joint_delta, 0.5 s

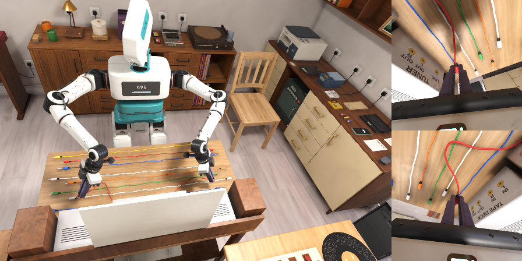R joints 106 29 -119 76 -94 82 -66, 598 -305 82, 16 -38 -91, 93 36 2, 10. L joints 103 31 -116 73 82 -84 111, 603 329 81, 15 40 -90, -93 36 0, 10. Torso joints 304. Base. Camera 1222 -79 1151, -65 27 -71, 23 96 16

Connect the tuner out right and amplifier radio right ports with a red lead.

R500436531570476447441490 L510538509588462566361490 T501 B500500500
